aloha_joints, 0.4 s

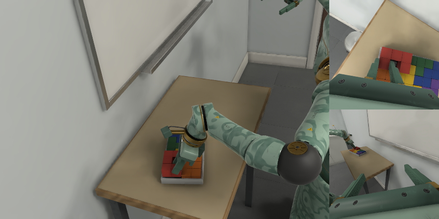R joints 2 51 55 122 -89 93 -78, 428 -377 1017, 60 75 -28, 80 -55 26, 110. L joints 84 85 -76 116 86 -80 -101, 524 458 815, 42 15 -90, 33 -94 0, 28. Torso joints 174. Base. Camera 147 1124 1600, 41 -69 -59, -90 -43 -11
[1.473, 1.487, -1.318, 2.030, 1.498, -1.398, -1.762, 0.26, 0.036, 0.897, 0.956, 2.131, -1.549, 1.625, -1.360, 1.00, 0.174, 0.000, 0.000, 0.000]

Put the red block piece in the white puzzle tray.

[1.438, 1.479, -1.336, 2.020, 1.443, -1.346, -1.761, 0.00, 0.036, 0.897, 0.956, 2.131, -1.549, 1.625, -1.360, 1.00, 0.174, 0.000, 0.000, 0.000]
